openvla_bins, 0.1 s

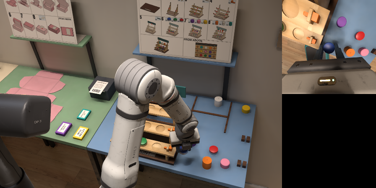R 177 227 1238, 8 59 80, 99 -15 2, 37. Base. Camera 1090, -11 -75 -66

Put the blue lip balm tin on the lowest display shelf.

117 123 128 130 142 140 62 128 128 128
